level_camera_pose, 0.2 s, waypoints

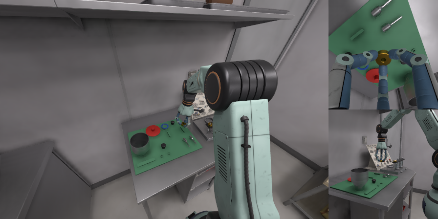R 126 503 519, -5 100 -5, -65 -7 -76, 22, tips 0 -20 145, 17 9 146, -16 9 145. Base. Camera 665, 0 60 80, 100 0 0
R531626380495600495435493424022t500500500i500500500m500500500 B500500500

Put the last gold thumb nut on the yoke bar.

R541625381496600495435493424007t500514494i479489488m521490488
